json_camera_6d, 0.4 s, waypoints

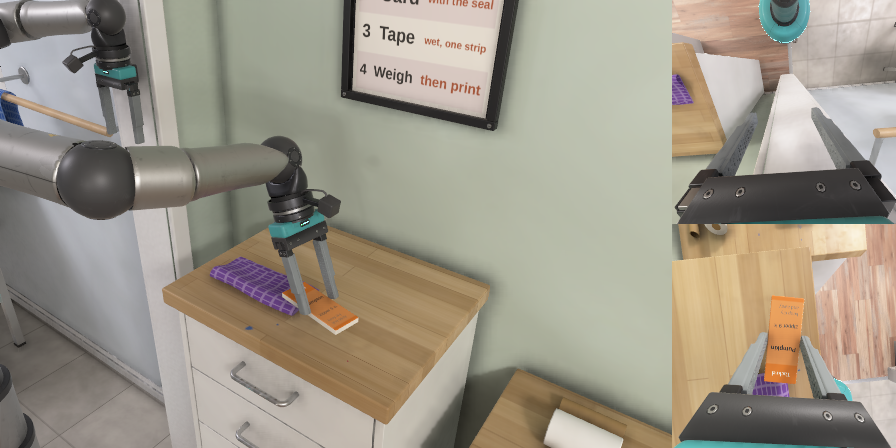R -28 118 885, 25 94 23, -72 34 -60, 48. L -434 -188 1150, -3 88 48, -82 -29 50, 80. Camera 1617, 3 -88 -48
{"right": {"position": [-0.028, 0.118, 0.885], "rotation": [0.642, 0.017, -0.766, -0.725, 0.338, -0.600], "gripper": 0.048}, "left": {"position": [-0.434, -0.188, 1.150], "rotation": [-0.577, 0.377, -0.725, -0.816, -0.295, 0.497], "gripper": 0.080}}

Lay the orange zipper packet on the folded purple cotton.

{"right": {"position": [-0.099, 0.074, 0.973], "rotation": [0.744, -0.024, -0.668, -0.609, 0.387, -0.692], "gripper": 0.040}, "left": {"position": [-0.434, -0.188, 1.150], "rotation": [-0.577, 0.378, -0.724, -0.816, -0.294, 0.497], "gripper": 0.080}}
